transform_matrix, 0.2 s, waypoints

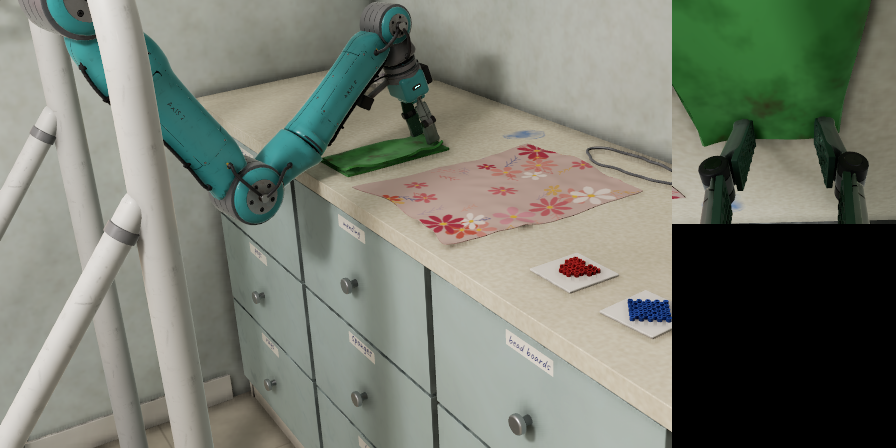R 933 93 22, 30 0 -95, -1 100 0, 45. Camera 35 -1389 600, 39 83 -40, 89 -46 -9
matrix: -0.955 -0.009 0.298 0.933 -0.008 1.000 0.004 0.093 -0.298 0.001 -0.955 0.022; gripper: 0.045

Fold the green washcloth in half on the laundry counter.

matrix: -0.955 -0.009 0.296 0.932 -0.008 1.000 0.004 0.090 -0.296 0.002 -0.955 0.019; gripper: 0.034
